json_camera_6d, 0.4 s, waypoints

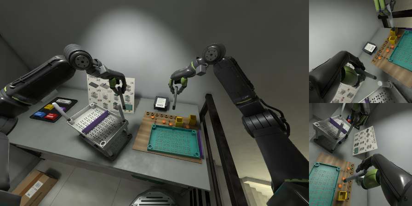R 112 -59 528, -1 73 68, -88 -33 34, 8, tips 16 36 123, 24 59 125, 6 59 125, -10 43 56, -22 41 51. L -174 -57 525, 0 73 68, -60 54 -59, 9, tips 15 -34 124, 23 -56 125, 6 -59 125, -10 -43 56, -22 -42 51. Base. Head 0 43. Camera 688, 0 -73 -68
{"right": {"position": [0.112, -0.059, 0.528], "rotation": [-0.475, 0.597, -0.647, -0.880, -0.328, 0.344], "gripper": 0.008, "thumb": [0.016, 0.036, 0.123], "index": [0.024, 0.059, 0.125], "middle": [0.006, 0.059, 0.125], "ring": [-0.010, 0.043, 0.056], "little": [-0.022, 0.041, 0.051]}, "left": {"position": [-0.174, -0.057, 0.525], "rotation": [0.799, 0.409, -0.442, -0.602, 0.543, -0.586], "gripper": 0.009, "thumb": [0.015, -0.034, 0.124], "index": [0.023, -0.056, 0.125], "middle": [0.006, -0.059, 0.125], "ring": [-0.010, -0.043, 0.056], "little": [-0.022, -0.042, 0.051]}, "base": [0.000, 0.000, 0.000], "head": [0.000, 0.749]}

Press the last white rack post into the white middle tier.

{"right": {"position": [0.113, -0.059, 0.528], "rotation": [-0.475, 0.596, -0.647, -0.880, -0.328, 0.343], "gripper": 0.000, "thumb": [0.016, 0.054, 0.116], "index": [0.022, 0.051, 0.122], "middle": [0.006, 0.050, 0.121], "ring": [-0.010, 0.042, 0.056], "little": [-0.021, 0.041, 0.051]}, "left": {"position": [-0.173, -0.058, 0.526], "rotation": [0.799, 0.409, -0.442, -0.602, 0.543, -0.585], "gripper": 0.000, "thumb": [0.015, -0.042, 0.122], "index": [0.023, -0.053, 0.124], "middle": [0.006, -0.055, 0.123], "ring": [-0.011, -0.042, 0.056], "little": [-0.021, -0.041, 0.052]}, "base": [0.000, 0.000, 0.000], "head": [0.002, 0.749]}
